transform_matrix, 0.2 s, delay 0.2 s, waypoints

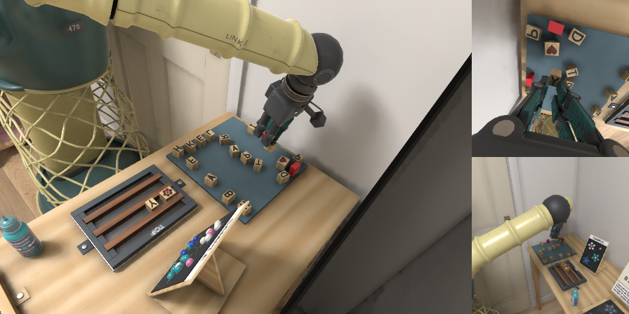R 780 108 94, -29 8 -95, -18 -98 -3, 17. Camera 1003 -378 536, -37 60 -71, 79 61 10
matrix: 0.939 -0.180 -0.292 0.780 -0.163 -0.983 0.080 0.108 -0.301 -0.027 -0.953 0.094; gripper: 0.017

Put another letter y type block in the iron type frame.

matrix: 0.966 -0.136 -0.221 0.706 -0.130 -0.991 0.042 -0.014 -0.225 -0.012 -0.974 0.095; gripper: 0.010
